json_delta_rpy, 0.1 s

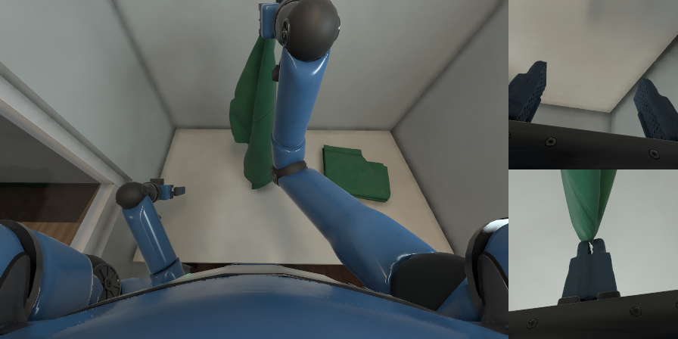R 625 -44 643, 96 16 -21, -16 99 0, 3. L 429 335 145, 50 0 -87, 1 100 0, 94. Base. Head 0 57. Camera 100 0 807, 54 0 -84, 0 -100 0

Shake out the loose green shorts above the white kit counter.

{"right": {"position": {"x": 0.1, "y": -0.4, "z": 0.4}, "grip": 0.05}}
